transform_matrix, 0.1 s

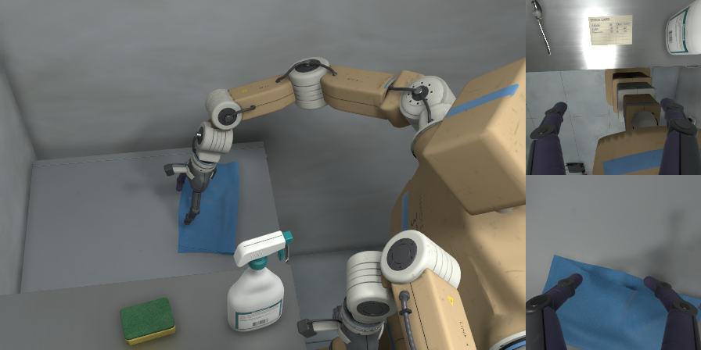R 508 -435 758, 35 4 -93, 13 -99 0, 86, tips 0 -51 146, 0 51 147. L 273 148 1109, 0 0 -100, 0 -100 0, 126, tips 0 75 146, 0 -74 147. Camera 489 524 2074, -11 -61 -78, -99 14 3
right matrix: 0.926 0.130 0.353 0.508 0.123 -0.992 0.042 -0.435 0.356 0.005 -0.935 0.758; gripper: 0.086; thumb: 0.000 -0.051 0.146; index: 0.000 0.051 0.147
left matrix: 1.000 0.000 -0.002 0.273 0.000 -1.000 0.002 0.148 -0.002 -0.002 -1.000 1.109; gripper: 0.126; thumb: 0.000 0.075 0.146; index: 0.000 -0.074 0.147

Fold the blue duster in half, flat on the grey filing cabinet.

right matrix: 0.922 0.112 0.371 0.510 0.096 -0.993 0.061 -0.424 0.375 -0.021 -0.927 0.754; thumb: 0.000 -0.052 0.146; index: 0.000 0.051 0.146
left matrix: 1.000 0.000 -0.001 0.272 0.000 -1.000 0.001 0.148 -0.001 -0.001 -1.000 1.108
